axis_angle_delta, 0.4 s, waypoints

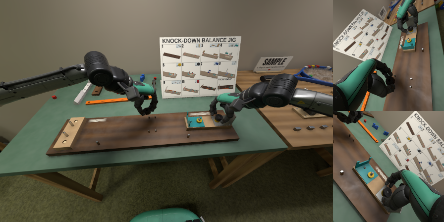R 448 -251 72, 0 -1 -100, 95 32 0, 35, tips 15 22 124, 24 72 126, 7 72 125, -10 40 66, -21 39 59. L 471 34 107, 0 1 -100, -64 77 1, 23, tips 16 -27 125, 24 -64 125, 7 -66 126, -10 -41 61, -21 -40 56. Base. Head -5 38. Camera 146 -8 433, 69 -7 -72, -9 -100 1

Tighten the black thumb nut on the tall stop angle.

right position: 0.0 0.0 0.0; rotation: 0.04 0.00 1.00 12.0; gripper: 3.5; thumb: 0.0 0.1 0.0; index: 0.0 0.0 0.0; middle: 0.0 -0.1 0.0; ring: 0.0 0.0 0.0; little: 0.0 -0.1 0.1
left position: 0.0 0.0 0.0; gripper: 0.8; thumb: 0.0 -0.4 -0.1; index: 0.0 0.1 0.0; middle: 0.0 0.3 -0.1; ring: 0.0 0.0 -0.1; little: 0.0 0.0 0.0
base: 0.0 0.0 0.0
